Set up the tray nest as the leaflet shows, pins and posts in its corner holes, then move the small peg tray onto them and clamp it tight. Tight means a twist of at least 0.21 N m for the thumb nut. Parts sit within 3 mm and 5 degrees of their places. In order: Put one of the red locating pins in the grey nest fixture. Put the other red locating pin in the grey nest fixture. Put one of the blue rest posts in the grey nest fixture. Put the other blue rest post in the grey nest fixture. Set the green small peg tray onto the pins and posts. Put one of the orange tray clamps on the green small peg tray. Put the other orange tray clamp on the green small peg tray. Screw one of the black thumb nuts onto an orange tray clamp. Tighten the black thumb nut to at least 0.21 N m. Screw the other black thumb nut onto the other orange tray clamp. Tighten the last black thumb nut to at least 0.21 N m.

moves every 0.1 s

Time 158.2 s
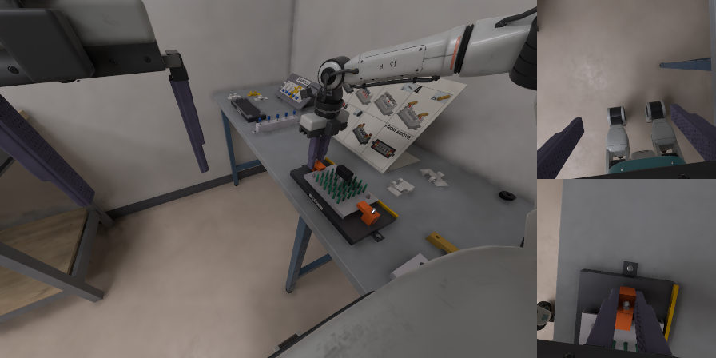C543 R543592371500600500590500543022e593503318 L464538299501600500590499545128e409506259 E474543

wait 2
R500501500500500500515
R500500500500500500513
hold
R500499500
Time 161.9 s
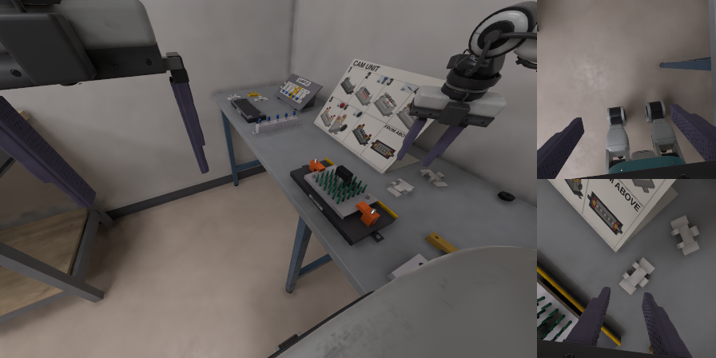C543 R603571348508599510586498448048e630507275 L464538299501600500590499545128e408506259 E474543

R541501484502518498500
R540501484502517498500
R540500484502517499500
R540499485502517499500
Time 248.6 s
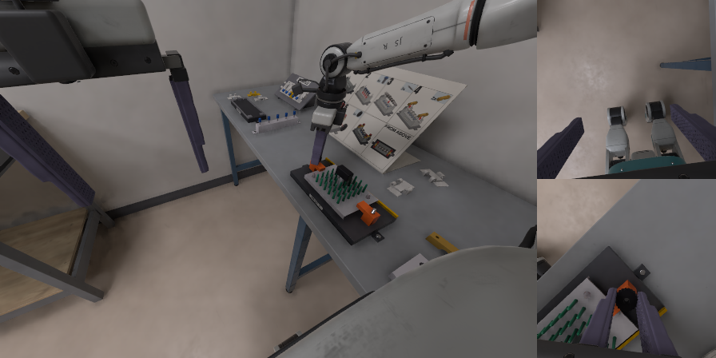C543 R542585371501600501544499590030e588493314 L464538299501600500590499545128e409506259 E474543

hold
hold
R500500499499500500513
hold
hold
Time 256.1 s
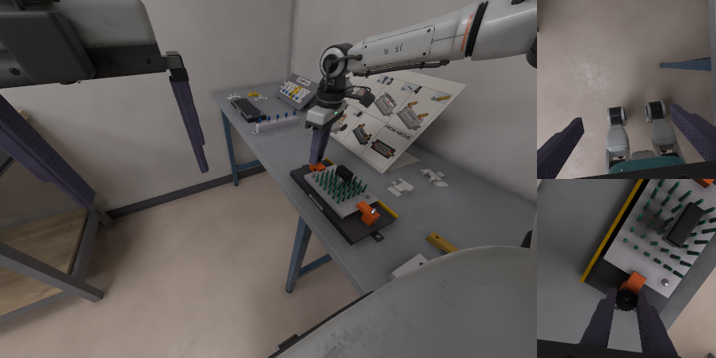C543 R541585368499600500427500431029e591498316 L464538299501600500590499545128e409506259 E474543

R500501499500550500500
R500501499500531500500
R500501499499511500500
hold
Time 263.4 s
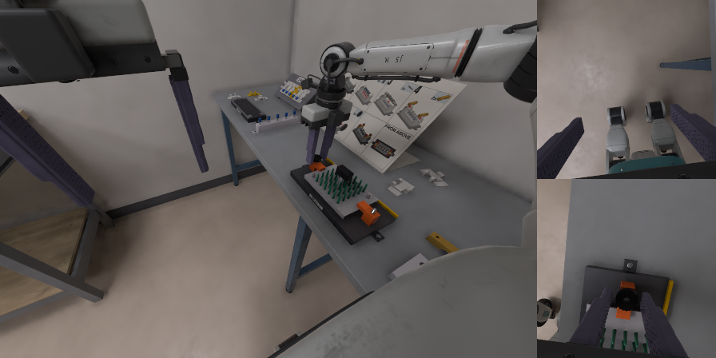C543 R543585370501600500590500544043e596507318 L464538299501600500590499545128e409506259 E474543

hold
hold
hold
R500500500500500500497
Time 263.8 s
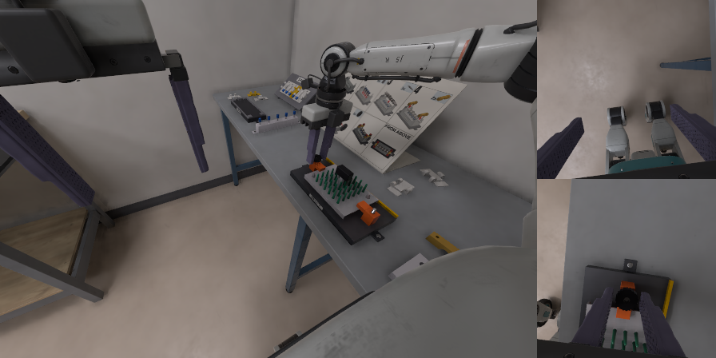C543 R543585370501600500590500544036e596508318 L464538299501600500590499545128e409506259 E474543

hold
R500500500500500500497
hold
R500500500500500500497
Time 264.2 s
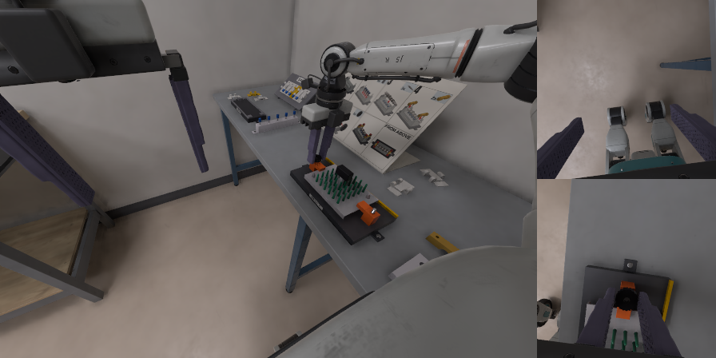C543 R543585370501600500590500544031e596508318 L464538299501600500590499545128e409506259 E474543

hold
R499500500500500500497
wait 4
R500500500500523500500
R500500500500545500500e499498499
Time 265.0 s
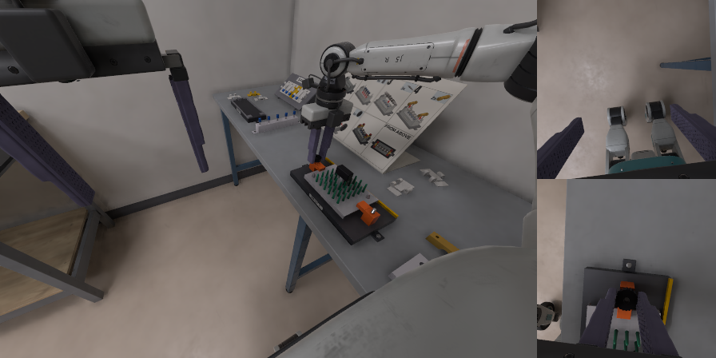C543 R543585370501600500595500531031e596507318 L464538299501600500590499545128e409506259 E474543

R500500500500553500500
R500500500500553500500
R499500500500553500500
R500500500500553500500e499495499
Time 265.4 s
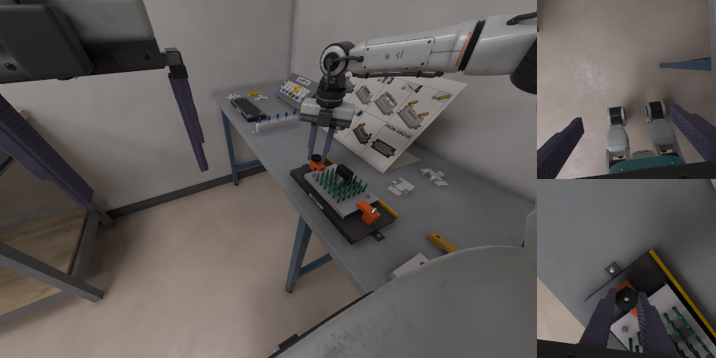C543 R544585369500600499589499454030e595504318 L464538299501600500590499545128e409505259 E474543

R500500499500553500500
R500500499500550500500
R500500500500531500500
R500500500500511500500
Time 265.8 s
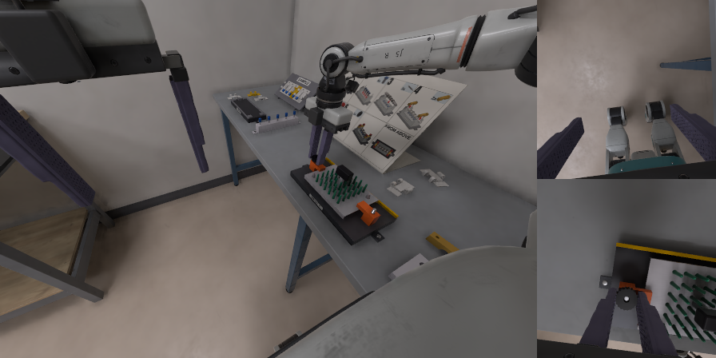C543 R543585368500600499542499409030e594502317 L464538299501600500590499545128e409506259 E474543

hold
hold
R501500500500522500500
R501500500500544500500e498496499
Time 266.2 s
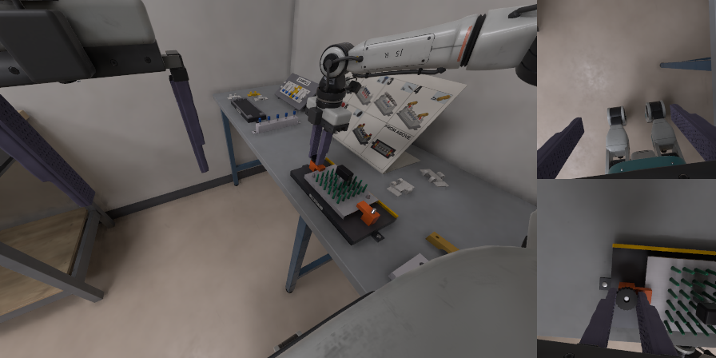C543 R542585368499600499528500404030e593502317 L464538299501600500590499545128e409506259 E474543

R501500500500553500500
R501500499500554500500
R500500499500553499500
R500500499500549499500
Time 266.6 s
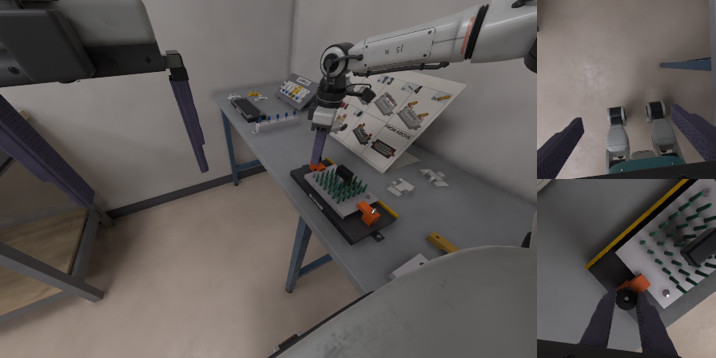C543 R541585368499600500451500413030e591498316 L464538299501600500590499545128e409506259 E474543

R500500499500531500500
R500500499500511500500
hold
R500500498499500500500
hold
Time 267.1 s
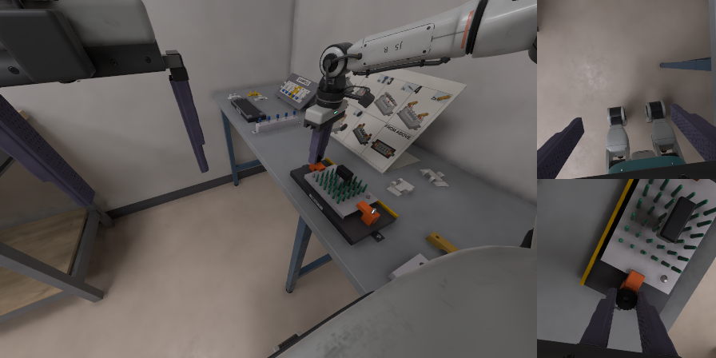C543 R541585368499600500429500430030e590496315 L464538299501600500590499545128e409506259 E474543

hold
R500500498500522500500e499499499
R500500499500544500500
R500500498499552500500e497496499
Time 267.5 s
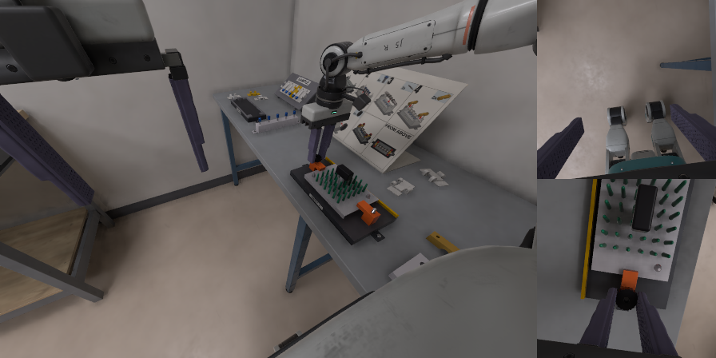C543 R540585369499600501406500465030e589495315 L464538299501600500590499545128e409506259 E474543

R500500498499553500500e499498500
R500501498500553500500e500500500
R500501498500550500500e500500500
R499500498499531500500
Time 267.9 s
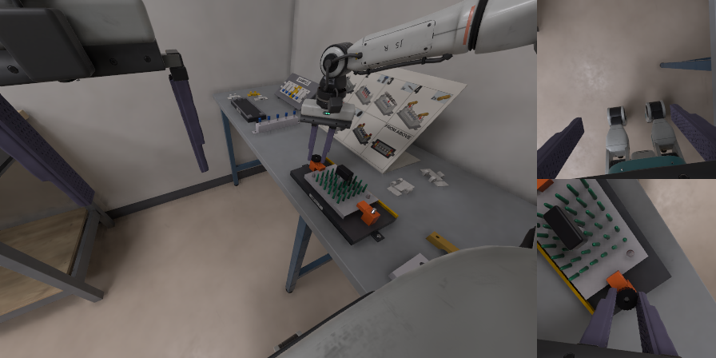C543 R540585370500600501407499537030e589495315 L464538299501600500590499545128e409506259 E474543

R499500498499511500500
hold
hold
R499500498499522500500e501502501
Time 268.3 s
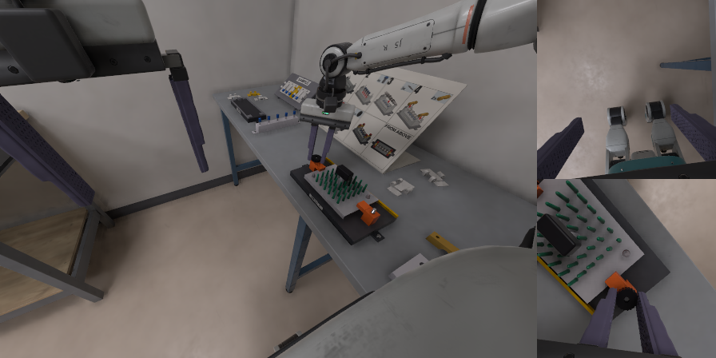C543 R540585370500600501411500545030e589495315 L464538299501600500590499545128e409506259 E474543

R499501499500544501500e501501500
R499501499500552501500e501501500
R499501499499550500500e500501500
R499500499499531500500
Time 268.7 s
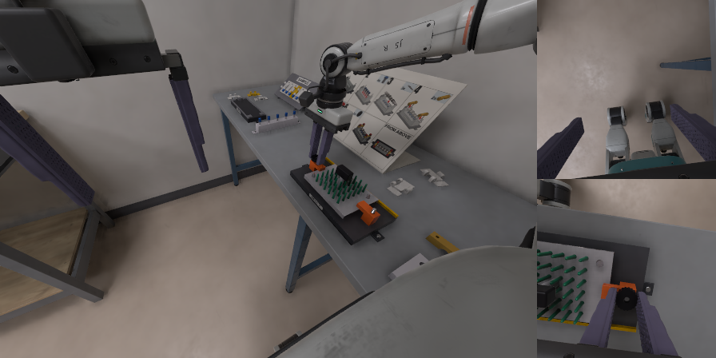C543 R541585371501600501463500593030e589495315 L464538299501600500590499545128e409506259 E474543

R499500499500511500500
hold
hold
R499501499500522501500e501501501
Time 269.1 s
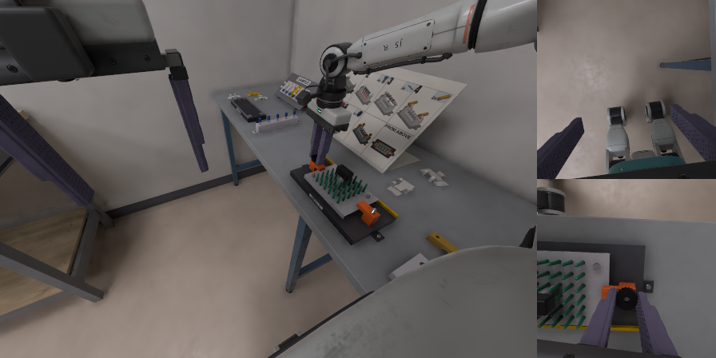C543 R541585371501600501471499596030e589494315 L464538299501600500590499545128e409506259 E474543

R499501499500544501500e500500501
R499501499499552500500
R499501499499549500500e492493498
R499501500500531500500
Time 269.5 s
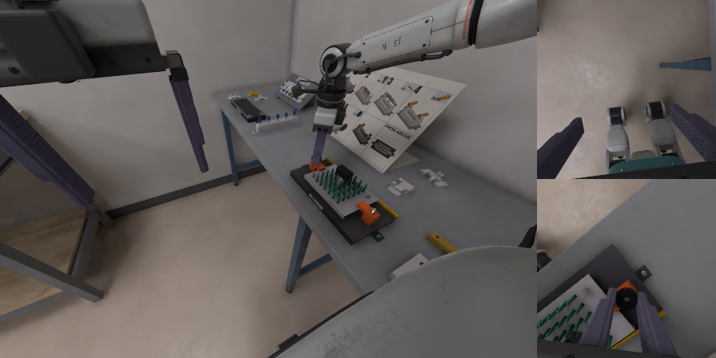C543 R542585371501600500541499591030e587493314 L464538299501600500590499545128e409506259 E474543

R499500500500511500500
hold
hold
R499500500500500501513
hold
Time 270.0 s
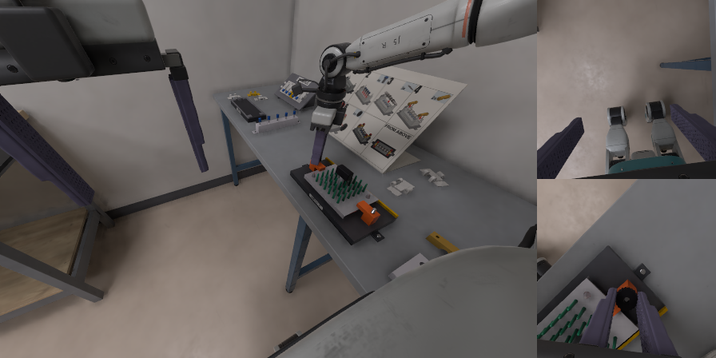C543 R542585371501600500544499590030e587492314 L464538299501600500590499545128e409506259 E474543

hold
hold
hold
hold
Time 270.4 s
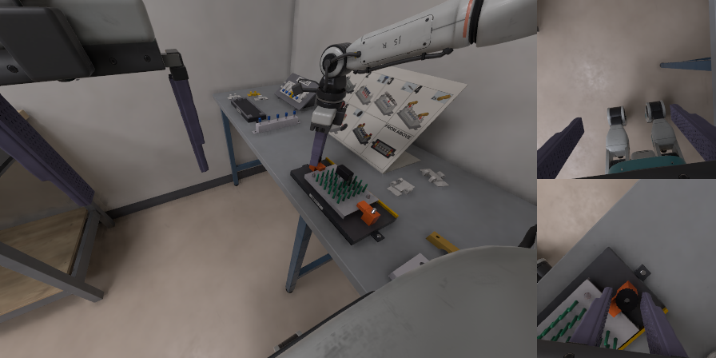C543 R542585371500600500544500590043e587492314 L464538299501600500590499545128e409506259 E474543

R501500500500488500500
R500500500500467500500
R500501500500452500500
R500500500500447500500e509512504
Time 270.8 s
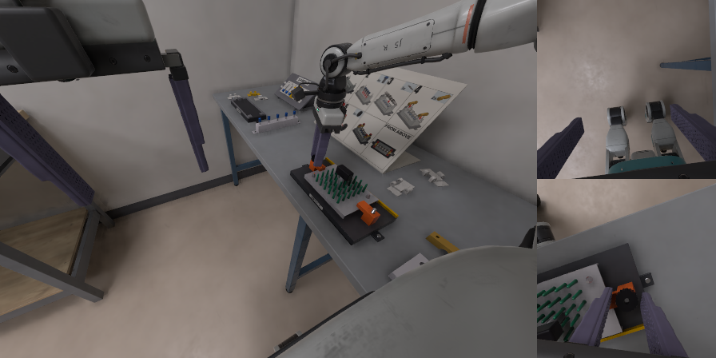C543 R541585371500600500493500600043e589494315 L464538299501600500590499545128e409506259 E474543

R500500500500447500500
R500500500501447500500
R500500500501447500500
R500499500500447500500e506510503
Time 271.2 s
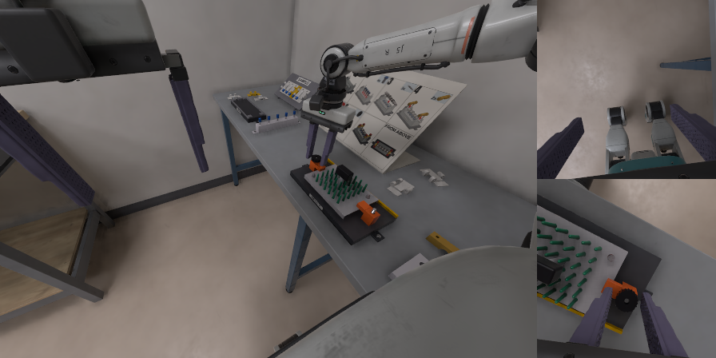C543 R540585370500600501424499565043e592499316 L464538299501600500590499545128e409506259 E474543

R501500500500447500500
R500500500500447500500
R499499500500447500500
R500500501500447500500e504509503
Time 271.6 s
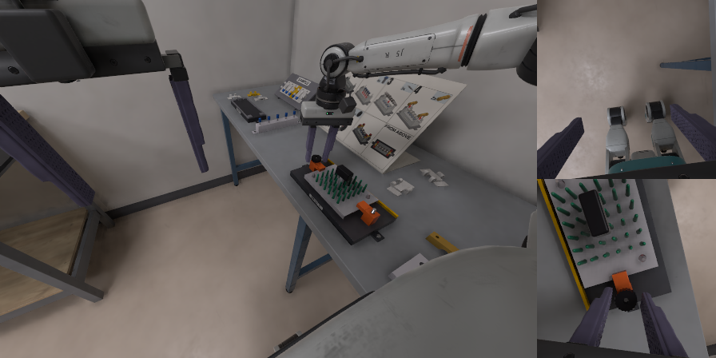C543 R540585369500600500400500490043e594502317 L464538299501600500590499545128e409506259 E474543

R500501500500446500500
R500501500500447500500
R500499500500447500500
R500499500500447500500e503508502
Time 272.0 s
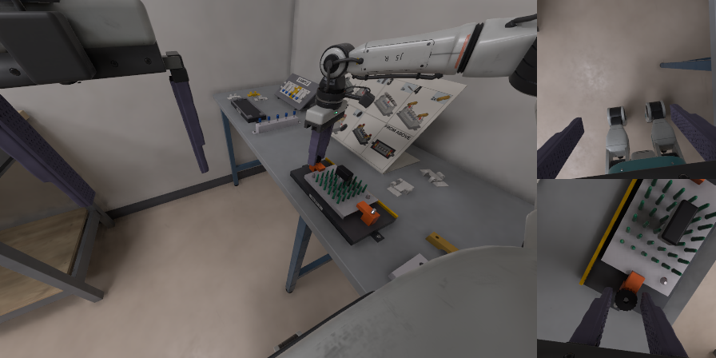C543 R541585368500600500438500421043e595505318 L464538299501600500590499545128e409506259 E474543

R500500500500447500500
R500501500500447500500
R500500500500447500500e499498500
R500500500500447500500
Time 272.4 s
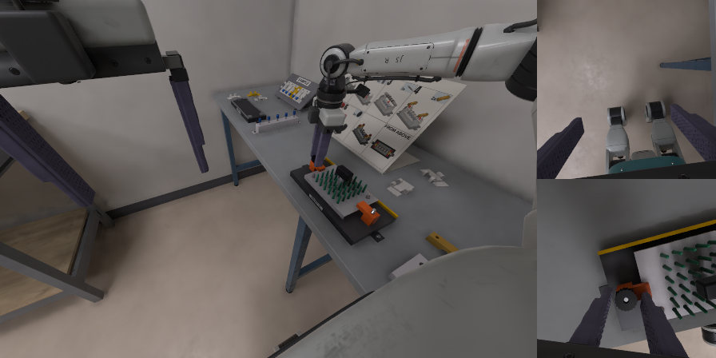C543 R542585368500600500513500401043e596507318 L464538299501600500590499545128e409506259 E474543

R499499500500447500500
R500500500500447500500e499499500
R500500500500446500500
R500500500500446500500
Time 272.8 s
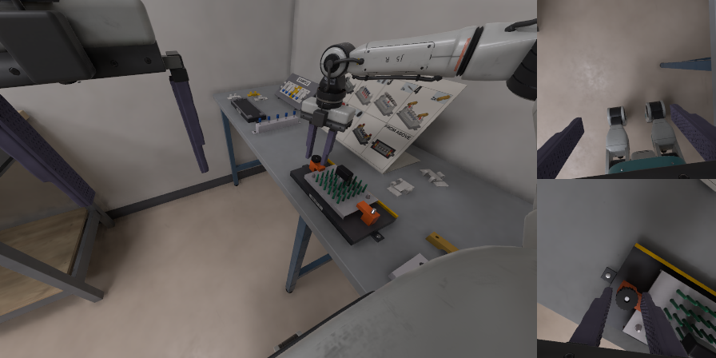C543 R543585369500600500581500441043e596507318 L464538299501600500590499545128e409506259 E474543

R500500500500447500500
R500500500500447500500e498498500
R500500500500447499500
R500499500500447499500
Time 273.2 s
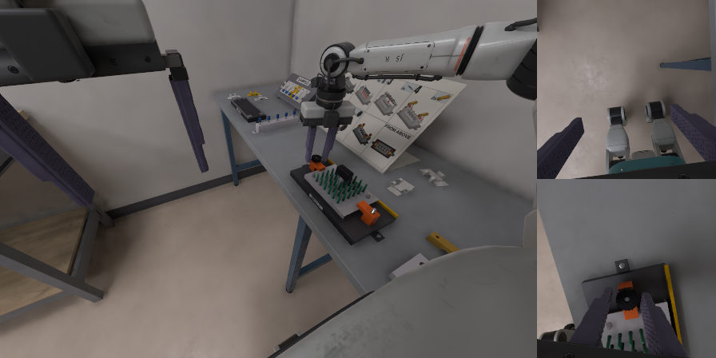C543 R543585370501600500598499517043e596507318 L464538299501600500590499545128e409506259 E474543

R501500500500459500500
R501501500500480500500
hold
R499500500
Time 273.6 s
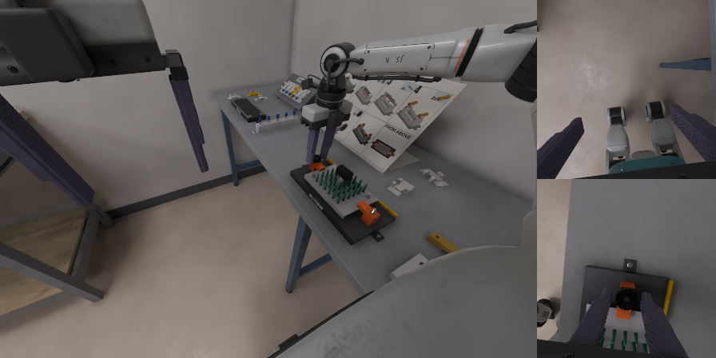C543 R543585370501600500590499544043e596507318 L464538299501600500590499545128e409506259 E474543

R499500500500501500497
R500500500
hold
hold
hold
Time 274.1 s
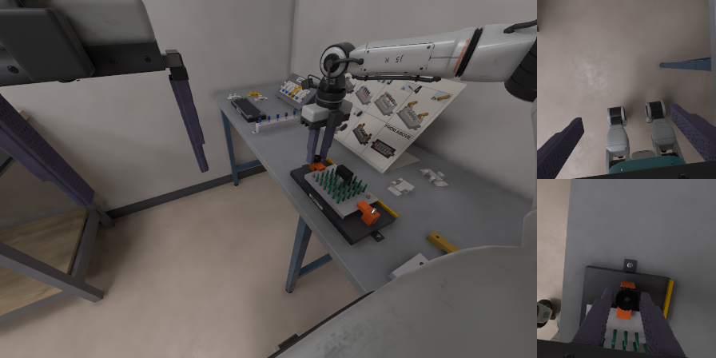C543 R543585370501600500590499543040e596507318 L464538299501600500590499545128e409506259 E474543

R500500500500500500497
hold
R500500500500500500497
hold
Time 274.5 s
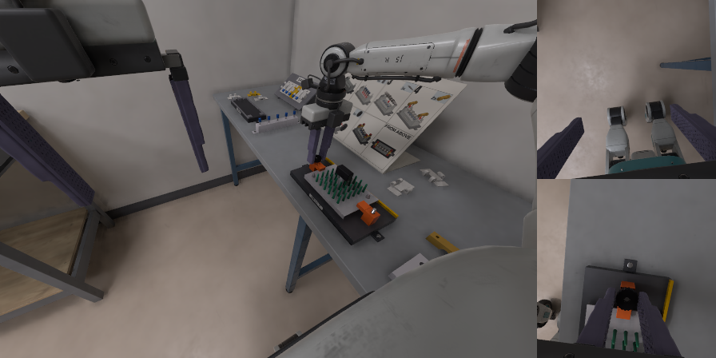C543 R543585370501600500590499543034e596507318 L464538299501600500590499545128e409506259 E474543

R500500500500500500497
hold
R499500500500500500497
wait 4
R499500500500522500500
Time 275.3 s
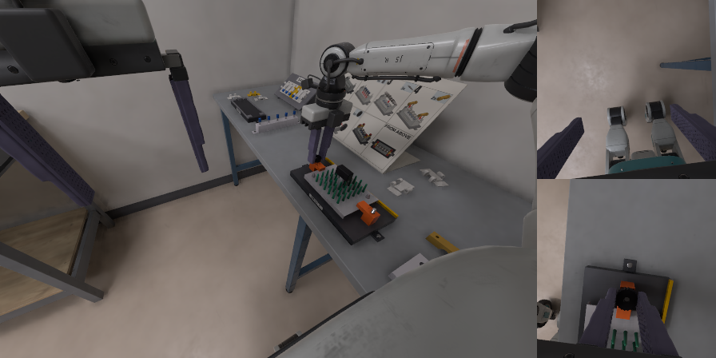C543 R543585370501600500590499543030e596507318 L464538299501600500590499545128e409506259 E474543

R499500500500544500500e499497499
R500500499500552500500
R500500499500553501500
R499500499500554501500
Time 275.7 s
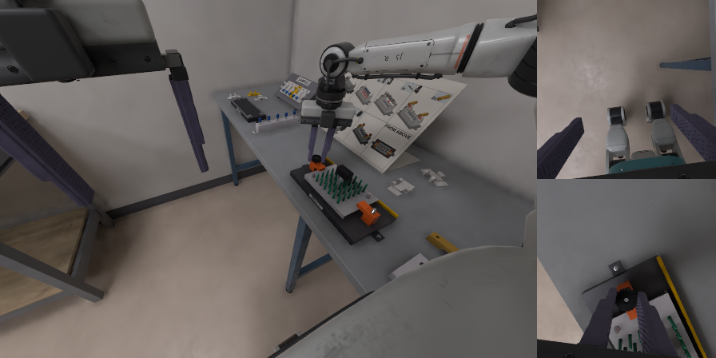C543 R544585369501600500596499473030e595505318 L464538299501600500590499545128e409506259 E474543

R499499499500550500500e498495499
R499499499499531500500
hold
R499499499500502501500
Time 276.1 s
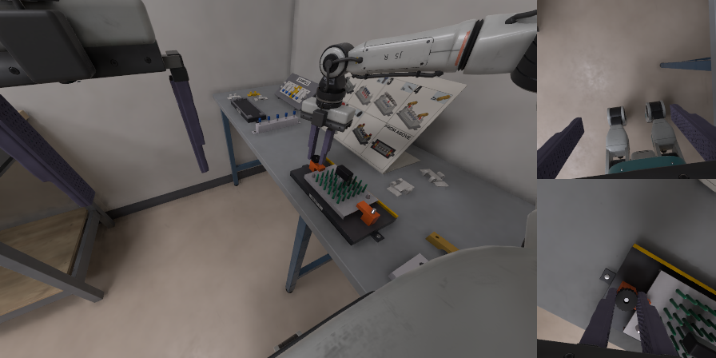C543 R543585368500600499573499431030e594504318 L464538299501600500590499545128e409506259 E474543

hold
R499499499500499500500
R499499499500502500500
R499500499500521500500
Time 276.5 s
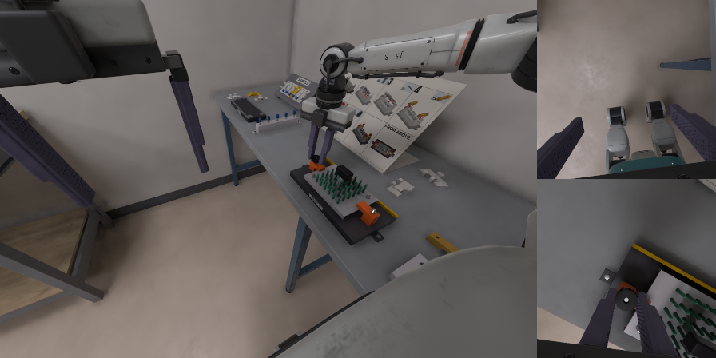C543 R543585368500600500571500430030e594504317 L464538299501600500590499545128e409506259 E474543

R499500499500542500500
R499500499500551501500
R499500499500553501500
R499500499500554500500e496494498
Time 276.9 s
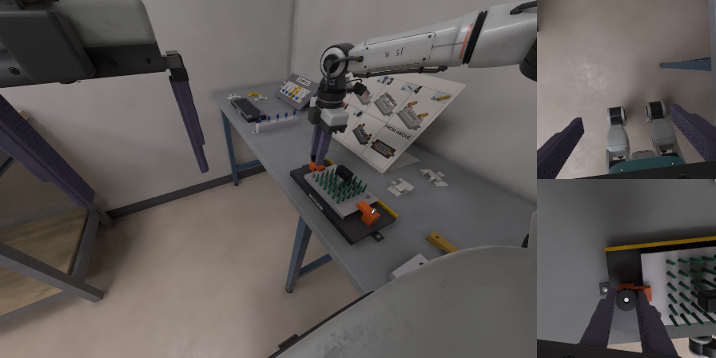C543 R542585368500600500509500400030e593500317 L464538299501600500590499545128e409506259 E474543

R499500499500550500500
R499500500500531500500
hold
R499500500500501501500
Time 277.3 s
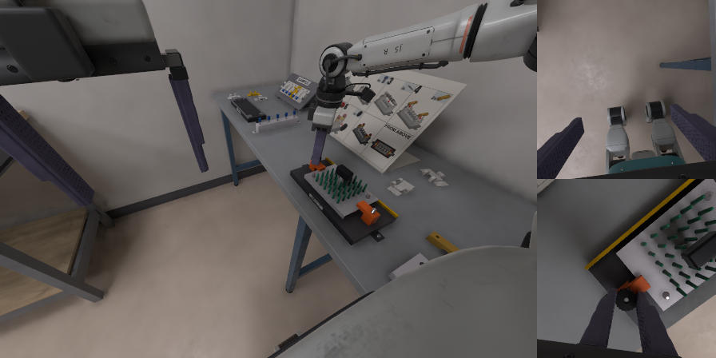C543 R541585368500600500462500408030e591498316 L464538299501600500590499545128e409506259 E474543

hold
R499500500500503500500
R499500500500522500500
R499500500500542500500
